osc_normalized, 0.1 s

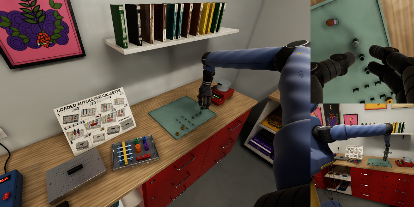R 774 -733 102, -5 2 -100, -98 21 6, 20, tips 0 -22 177, 15 20 178, -15 20 178. Base. Camera 136 -47 754, 74 -34 -59, -42 -91 0

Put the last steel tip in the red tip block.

[0.007, -0.021, -0.041, 0.000, 0.000, 0.000, 0.74, 0.000, 0.000, 0.000, 0.000, 0.000, 0.000, 0.000, 0.000, 0.000, 0.000, 0.000, 0.000]
